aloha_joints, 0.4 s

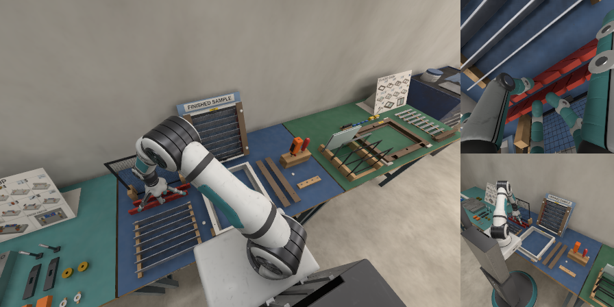R joints -35 50 94 0 37 35, 526 322 89, -1 0 -100, 100 -1 -1, 28, tips 0 -22 147, 112 -36 130, 13 18 147, -13 18 146, -110 -35 132. Torso joints 830. Base. Camera 14 158 922, 59 -26 -76, -40 -92 0
[-0.603, 0.869, 1.639, 0.000, 0.638, 0.614, 0.18, 0.000, -0.022, 0.147, 0.112, -0.036, 0.130, 0.013, 0.018, 0.147, -0.013, 0.018, 0.146, -0.110, -0.035, 0.132, 0.830, 0.000, 0.000, 0.000]

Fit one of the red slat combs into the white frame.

[-0.619, 0.940, 1.546, -0.004, 0.649, 0.640, 0.18, 0.000, -0.022, 0.147, 0.113, -0.037, 0.129, 0.013, 0.018, 0.146, -0.013, 0.018, 0.146, -0.113, -0.036, 0.129, 0.830, 0.000, 0.000, 0.000]
